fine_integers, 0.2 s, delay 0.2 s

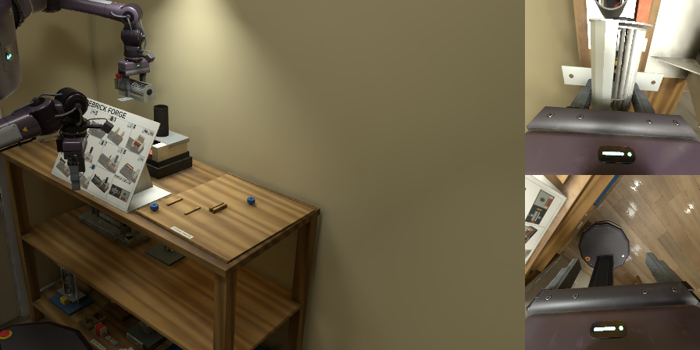R 287 -106 187, 0 0 -100, 0 -100 0, 110. L 430 484 261, 0 0 -100, -78 -63 0, 58. Base. Camera 488 -1410 776, 21 89 -41, 98 -21 6
28734,-10637,18674,31394,-1,-46,11000,43014,48437,26129,28333,-13562,10,5788,0,0,0

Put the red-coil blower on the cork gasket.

28764,-10641,18763,31409,-1,-50,11000,37654,53666,19386,28386,-13469,-27,4792,-1,-4,3
